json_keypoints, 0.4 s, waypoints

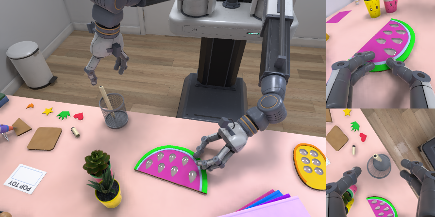R 678 -378 193, -3 -26 -97, -86 51 -11, 74, tips 0 -46 146, 12 46 147, -12 45 147. L 815 -70 25, 50 -72 -49, -87 -44 -24, 21, tips 0 19 145, 12 -18 147, -12 -18 147. Camera 1153 -91 606, -65 -16 -74, -20 98 -4
{"right": {"points": [682.0, -346.9, 308.7, 718.2, -401.8, 197.8, 637.5, -354.2, 187.9], "thumb": [0.0, -45.9, 145.8], "index": [11.5, 45.5, 147.0], "middle": [-11.5, 45.3, 146.9]}, "left": {"points": [755.6, 16.1, 84.3, 797.6, -78.6, 20.4, 832.8, -60.9, 30.2], "thumb": [0.0, 19.3, 145.3], "index": [11.5, -18.3, 146.7], "middle": [-11.5, -18.4, 146.7]}}

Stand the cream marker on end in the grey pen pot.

{"right": {"points": [667.0, -339.4, 337.7, 703.4, -394.5, 226.8, 622.0, -346.5, 217.0], "thumb": [0.0, -46.3, 145.8], "index": [11.5, 46.0, 147.0], "middle": [-11.5, 45.7, 146.9]}, "left": {"points": [755.3, 14.8, 81.5, 794.7, -80.8, 16.4, 834.8, -60.9, 27.7], "thumb": [0.0, 25.0, 146.5], "index": [11.5, -18.1, 146.8], "middle": [-11.5, -18.0, 146.6]}}
